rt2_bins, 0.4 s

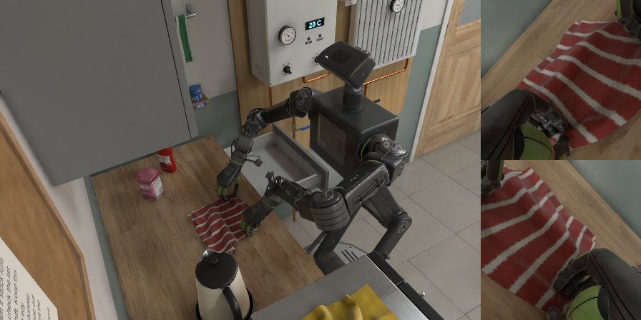R 442 -186 924, 2 1 -100, 96 28 2, 23, tips 15 30 123, 21 67 124, 4 70 124, -13 67 121, -27 70 109. L 439 13 922, 2 0 -100, -97 26 -2, 3, tips 17 -45 118, 20 -60 123, 4 -65 123, -13 -67 122, -28 -70 109. Base. Camera 798 879 2002, -28 -73 -62, -90 43 -9

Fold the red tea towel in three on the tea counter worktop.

0 128 128 127 128 128 128 255 128 130 128 128 124 127 128 124 128 128 124 128 128 124 128 128 128 126 128 128 128 235 127 138 133 128 126 130 128 129 129 128 133 128 128 133 128 128 128 128
